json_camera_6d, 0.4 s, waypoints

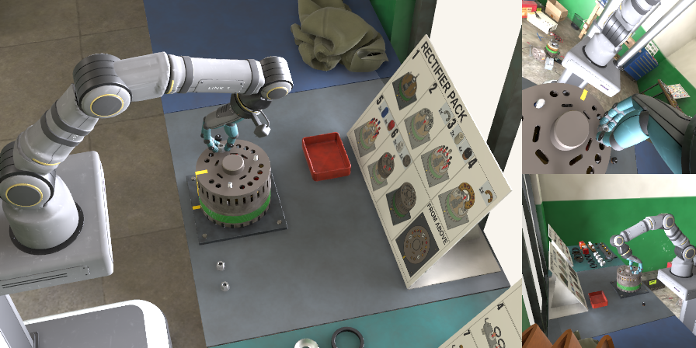R -80 -57 1555, 2 65 76, -99 -11 12, 9, tips 13 28 104, 20 51 105, 5 51 105. Base. Camera 1279, -2 -65 -76
{"arm": {"position": [-0.080, -0.057, 1.555], "rotation": [-0.157, 0.757, -0.635, -0.987, -0.105, 0.119], "gripper": 0.009, "thumb": [0.013, 0.028, 0.104], "index": [0.020, 0.051, 0.105], "middle": [0.005, 0.051, 0.105]}, "base": [0.000, 0.000, 0.000]}

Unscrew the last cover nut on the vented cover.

{"arm": {"position": [-0.080, -0.057, 1.555], "rotation": [-0.161, 0.756, -0.634, -0.987, -0.108, 0.121], "gripper": 0.021, "thumb": [0.013, 0.022, 0.104], "index": [0.020, 0.057, 0.105], "middle": [0.005, 0.056, 0.105]}, "base": [0.000, 0.000, 0.000]}
